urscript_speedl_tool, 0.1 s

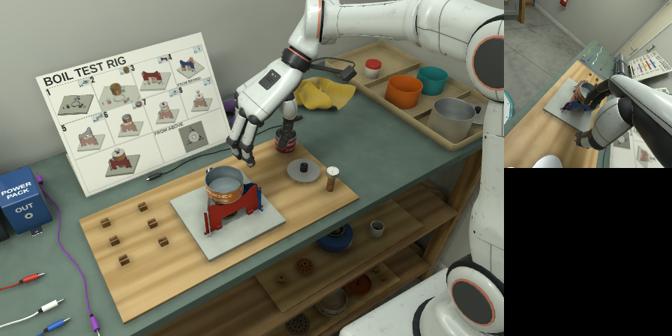R 28 617 721, -2 100 1, -84 -1 -54, 70, tips 21 20 177, 34 112 178, 9 111 178, -14 57 93, -30 55 84. Base. Camera 1629, 0 68 73, 100 0 0

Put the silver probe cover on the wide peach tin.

speedl(in_tool([-0.017, -0.216, 0.085, 0.00, 0.00, 0.00]), a=5)
rq_move(159)
set_thumb([-0.005, 0.029, 0.000])
set_index([0.000, -0.043, 0.000])
set_middle([0.000, -0.047, 0.000])
set_ring([0.000, 0.000, 0.000])
set_little([0.000, 0.000, 0.000])
set_base([0.000, 0.000, 0.00])
